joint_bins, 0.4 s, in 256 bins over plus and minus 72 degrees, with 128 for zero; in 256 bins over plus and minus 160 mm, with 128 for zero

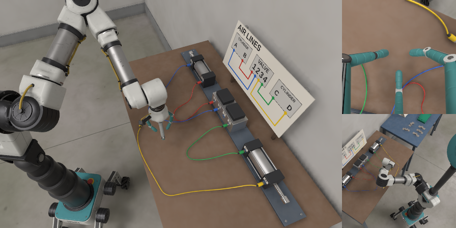R joints 118 10 109 140 92 56 17, 193 -554 85, 2 -1 -100, 96 29 2, 48, tips 0 -30 200, 27 15 200, -26 15 199. Torso joints 393. Base. Camera -312 -689 968, 56 10 -82, 11 -99 -4

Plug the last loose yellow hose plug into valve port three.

152 137 134 128 120 102 129 70 128 128 128 128 128 128 128 128 128 128 128 128 128
